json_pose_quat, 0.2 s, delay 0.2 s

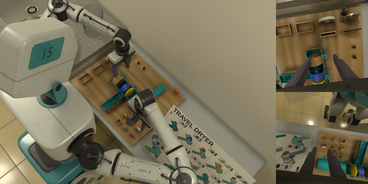R 304 -224 157, 0 0 -100, 1 100 0, 34. L 456 61 97, -1 -1 -100, 100 -2 -1, 72. Base. Camera -56 -466 1279, 37 29 -89, 72 -69 7
{"right": {"position": [0.304, -0.224, 0.157], "rotation": [0.002, 0.003, 1.000, 0.002], "gripper": 0.034}, "left": {"position": [0.456, 0.061, 0.097], "rotation": [0.000, -0.713, -0.701, 0.005], "gripper": 0.072}, "base": [0.000, 0.000, 0.000]}

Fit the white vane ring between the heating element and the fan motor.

{"right": {"rotation": [0.002, 0.004, 1.000, 0.002]}, "left": {"position": [0.485, 0.154, 0.096], "rotation": [0.002, -0.713, -0.701, -0.001]}}
